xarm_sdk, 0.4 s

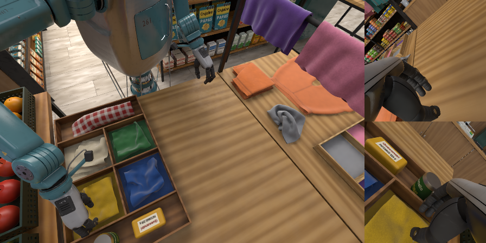R 377 -642 812, 0 0 -100, 84 -54 0, 32, tips 15 24 124, 21 70 125, 4 72 126. L 395 8 852, 9 -2 -100, -97 22 -9, 31, tips 15 -24 124, 21 -70 125, 4 -70 125. Base. Camera 602 -535 1379, -26 47 -85, 84 53 4
right.set_servo_cartesian([377.1, -642.0, 811.9, 179.9, 0.1, 57.0])
right.set_gripper_position(282)
right.move_thumb(15.3, 23.8, 123.8)
right.move_index(20.9, 69.7, 125.4)
right.move_middle(4.1, 71.6, 125.8)
left.set_servo_cartesian([395.1, 7.9, 851.7, -174.7, 0.1, -103.0])
left.set_gripper_position(273)
left.move_thumb(15.0, -23.8, 124.1)
left.move_index(21.0, -69.8, 125.4)
left.move_middle(4.1, -69.6, 125.2)
base.move(0.0, 0.0, 0.0)

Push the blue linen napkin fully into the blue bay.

right.set_servo_cartesian([369.2, -637.3, 840.8, 180.0, 0.0, 57.1])
right.set_gripper_position(274)
right.move_thumb(15.3, 23.9, 123.9)
right.move_index(21.0, 69.6, 125.4)
right.move_middle(4.1, 70.5, 125.8)
left.set_servo_cartesian([395.0, 8.0, 851.7, -174.7, 0.1, -103.0])
left.move_thumb(14.7, -24.2, 124.1)
left.move_index(21.0, -70.2, 125.4)
